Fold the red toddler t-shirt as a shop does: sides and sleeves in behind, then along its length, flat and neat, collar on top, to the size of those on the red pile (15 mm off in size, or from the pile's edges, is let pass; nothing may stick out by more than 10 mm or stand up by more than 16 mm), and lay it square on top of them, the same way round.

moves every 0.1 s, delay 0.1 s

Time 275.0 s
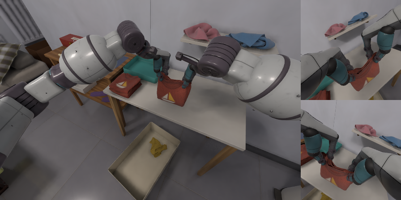C548 R540595360482598512535495594002t521542654i530564655m506566655e638573271 L515596375519598490435505424001t521459654i531438655m506438655e388582318 E512548

hold
hold
hold
E506504
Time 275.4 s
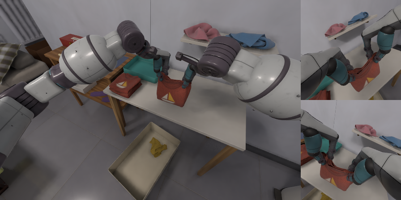C548 R540595360482598512535495594002t521542654i530564655m506566655e638573271 L515596375519598490435505424001t521459654i531438655m506438655e388582318 E512548

E527520
E557542
E585563
E596572
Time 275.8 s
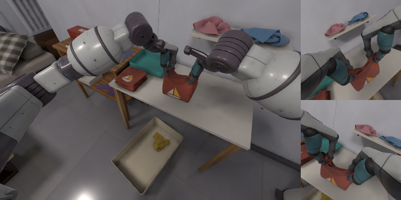C552 R552593357483598514543495590002t521542654i530564655m506566655e641571260 L528594374519598488429505430001t521459654i530438655m506438655e396581328 E517552

E586564
E557542
hold
hold
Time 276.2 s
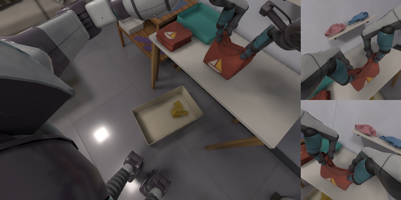C567 R594588335489598519572495569002t521542654i530564655m506566655e643566212 L578589359513598483408505460001t521459654i530438655m506438655e439575363 E538567

hold
hold
hold
hold
hold
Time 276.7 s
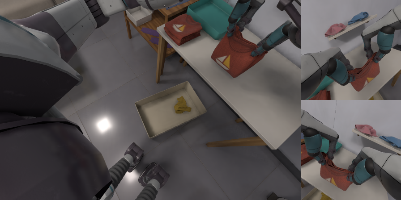C569 R598588332490598519575495566002t521542654i530564655m506566655e642566207 L583588357513598482407505464001t521459654i530438655m506438655e444575366 E540569

hold
E505499
E526492
E558481
E591469
E613461
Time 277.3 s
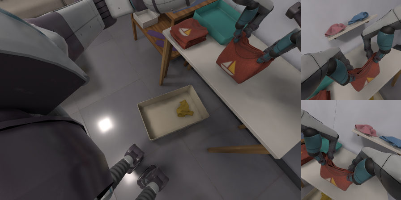C567 R606588323491598520580495560002t521542654i530564655m506566655e639566194 L593589348511598481404505472001t521459654i530438655m506438655e455575370 E545567

E618459
E605464
E574474
hold
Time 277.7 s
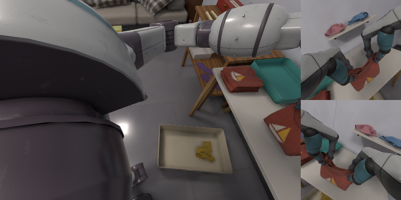C558 R635591262501598522598495517002t521542654i530564655m506566655e607569132 L636592291501598478402505518001t521459654i530438655m506438655e522578372 E572558

hold
hold
hold
hold
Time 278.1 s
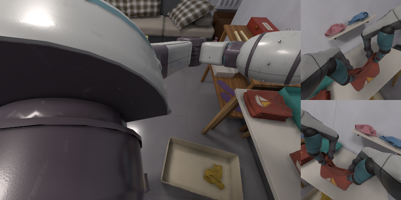C555 R638592241504598522600495503002t521542654i530564655m506566655e592570117 L643593270498598478405505532001t521459654i530438655m506438655e542579366 E580555

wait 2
E492499
E471497
E440493
E406489
E377485
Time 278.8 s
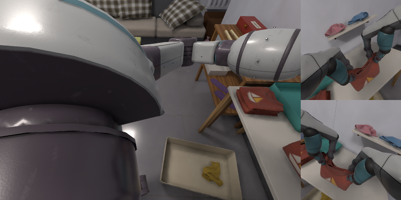C555 R637592254502598522599495512002t521542654i530564655m506566655e602570126 L638593283500598478403505523001t521459654i530438655m506438655e529580370 E575554

E356482
E346481
E346481
E358483
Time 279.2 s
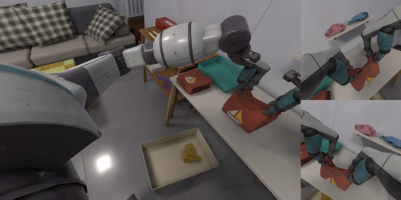C551 R602594322490598520578495563002t521542654i530564655m506566655e641572195 L589595347512598482405505468001t521459654i530438655m506438655e450581363 E543550

E379486
E410489
E446493
hold
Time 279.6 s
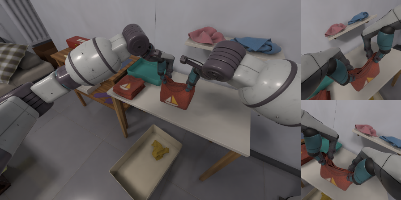C547 R538595361482598512534495594002t521542654i530564655m506566655e637573273 L513596375520598490436505423001t521459654i530438655m506438655e387583316 E511547

hold
hold
hold
hold
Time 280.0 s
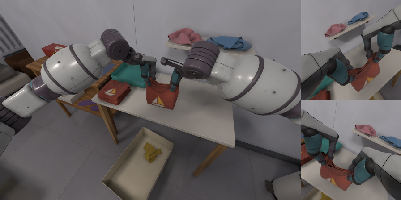C546 R526596363481598510525495597002t521542654i530564655m506566655e632574285 L500596376520598492443505418001t521459654i530438655m506438655e379583305 E506546

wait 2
B497504499
B493511498
B488519497
B484526496
B481531496
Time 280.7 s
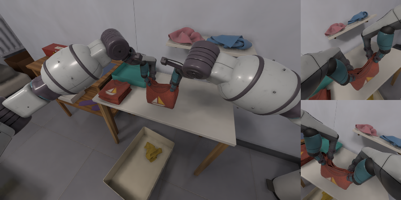C546 R526596363480597510525495597002t521542654i530564655m506566655e631574284 L500597376520598492443505418001t521459654i530438655m506438655e378583305 E506546

B479533495
B479533495
B481530496
B485525497
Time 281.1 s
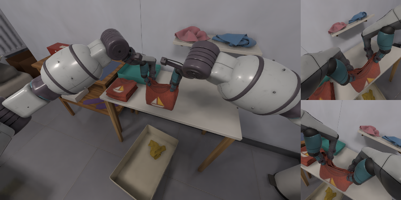C546 R526596363481598510525495597002t521542654i530564655m506566655e633574285 L500596376520598492443505418001t521459654i530438655m506438655e379583305 E506546

B489518497
B494510498
B498505499
B502505499
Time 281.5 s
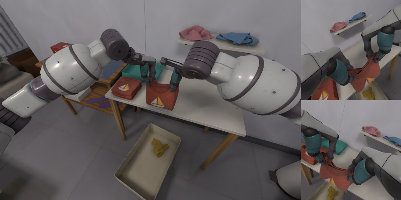C546 R526595364481598510525495597002t521542654i530564655m506566655e633574285 L500596376521598492443506418001t521459654i530438655m506438655e380583306 E506546

B504511498
B505518496
B506525495
B508530494
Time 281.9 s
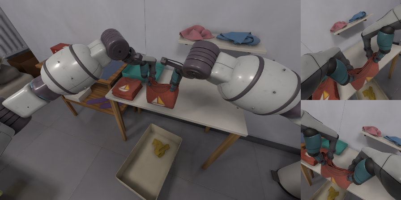C546 R526596363480597510525495597002t521542654i530564655m506566655e632574285 L500596376520598492443505418001t521459654i530438655m506438655e378583306 E506546

B509534494
B510536493
B510536492
B510535492
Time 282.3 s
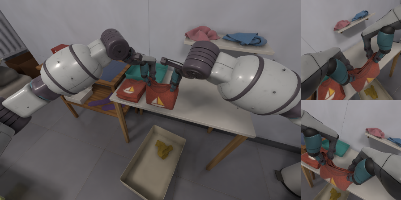C546 R526596363480598510525495597002t521542654i530564655m506566655e632574285 L500596376520598492443505418001t521459654i530438655m506438655e379583306 E506546

B509533493
B508529494
B507525495
B505520496
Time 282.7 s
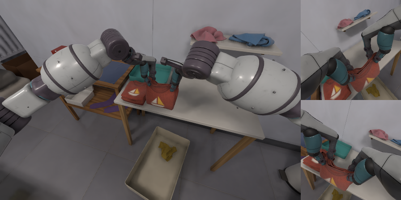C546 R526596363481598510525495597002t521542654i530564655m506566655e633574285 L500596376521598492443505418001t521459654i531438655m506438655e380583305 E506546

B503514498
hold
B501503499
B503506498
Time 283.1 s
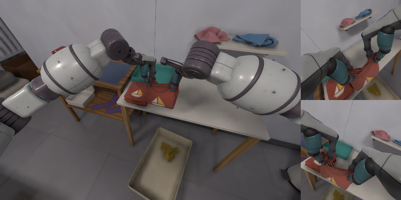C546 R526596363481598510525495597002t521542654i530564655m506566655e633574285 L500597376521598492443505418001t521459654i530438655m506438655e380583305 E506546

B506512496
B508518495
B510524494
B512529493
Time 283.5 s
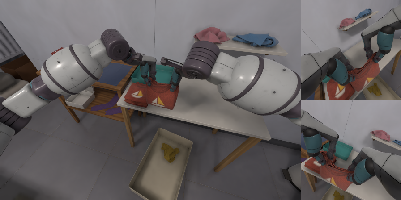C546 R526596364480597510525495597002t521542654i530564655m506566655e632574285 L500596376520598492443505418001t521459654i530438655m506438655e378583306 E506546

B514532491
B515534490
B515536490
B515537490
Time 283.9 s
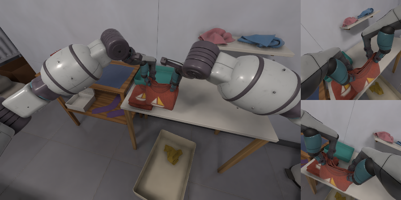C546 R526596364480598510525495597002t521542654i530564655m506566655e632574285 L500596376520598492443505418001t521459654i531438655m506438655e379583306 E506546

B516537490
B515536490
B514533491
B513530492
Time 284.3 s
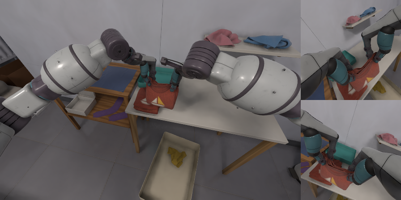C546 R526596363481598510525495597002t521542654i530564655m506566655e633574285 L500596376520598492443505418001t521459654i530438655m506438655e379583305 E506546

B511526493
B509521494
B507515496
B504510498
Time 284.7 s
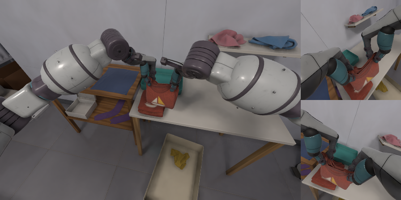C546 R526596363481598510525495597002t521542654i530564655m506566655e633574285 L500597376521598492443505418001t521459654i531438655m506438655e380583305 E506546

hold
hold
hold
hold
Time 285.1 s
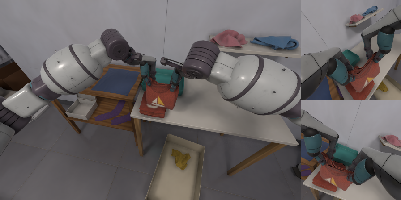C546 R526596363481598510525495597002t521542654i530564655m506566655e633574285 L500596376521598492443505418001t521459654i531438655m506438655e379583305 E506546

hold
hold
hold
hold
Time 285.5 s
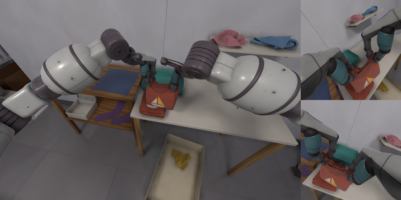C546 R526596363481598510525495597002t521542654i530564655m506566655e633574285 L500596376520598492443505418001t521459654i531438655m506438655e379583305 E506546

hold
hold
hold
hold
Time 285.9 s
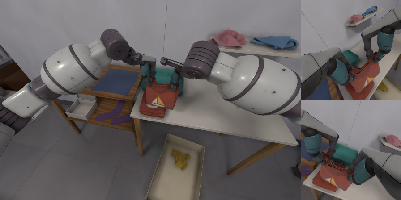C546 R526596363481598510525495597002t521542654i530564655m506566655e632574285 L500596376520598492443505418001t521459654i531438655m506438655e379583306 E506546

hold
hold
hold
R497500499500499500500 L496500498500499500500
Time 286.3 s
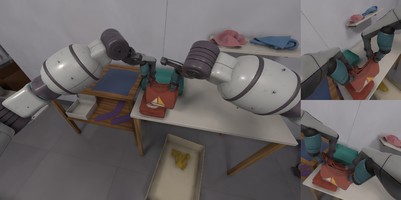C546 R526596363481598510525495597002t521542654i530564655m506566655e632574285 L500596376520598492443505418001t521459654i531438655m506438655e379583305 E506546

R493500499500497500500 L492500496500498500500
R490500498500496500500 L489500495500496500500
R489500498499496500500 L488500494499496500500
R488501497499495500500 L487501493499495500500
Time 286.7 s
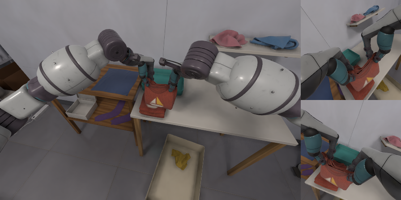C546 R524596363480598510522495597002t521542654i530564655m506566655e632574286 L497596374521598493446505416001t521459654i531438655m506438655e377583304 E506546

R488501497499494501500 L486501492499495500500
R488501496500493501500 L486501491499494501500
R490501496500493501500 L487501491500494501500
R491502495499494500500 L489502490500494500500
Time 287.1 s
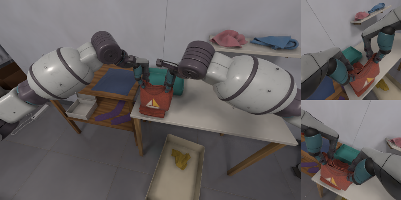C546 R518596362479598507514496599002t521542654i530564655m506566655e630575287 L491597371521598493453504412001t521459654i531438655m506438655e372583300 E506546

R493503495499494500500 L490503489499494500500
R494504495499495501500 L491504490498495501500
R495506495498497501500 L494506491498497501500
R496508495e500500500 L495508493498498501500
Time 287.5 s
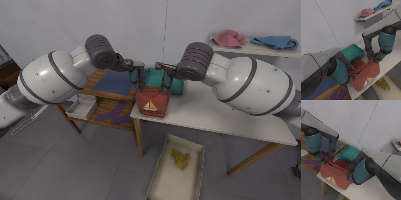C546 R515597359478598504505497600002t521542654i530564655m506566655e630576287 L487598367521598494460503408001t521459654i531438655m506438655e368583296 E506546

R497509496498499500500 L495510493498498501500
R498508497 L496509494498498500500
R498507497499498500500 L498508496
R499504498 L499504498
